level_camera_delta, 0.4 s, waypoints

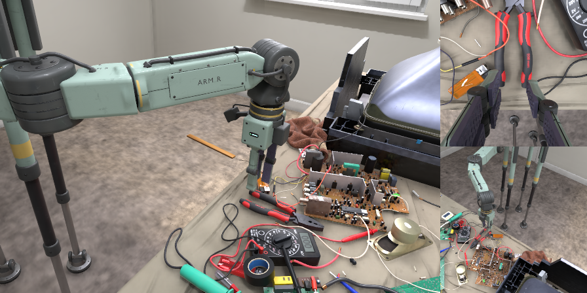R 99 410 569, 0 100 0, -54 -1 -84, 32. Camera 479, 3 51 86, 100 -5 0

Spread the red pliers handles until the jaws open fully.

R508518494500500500478
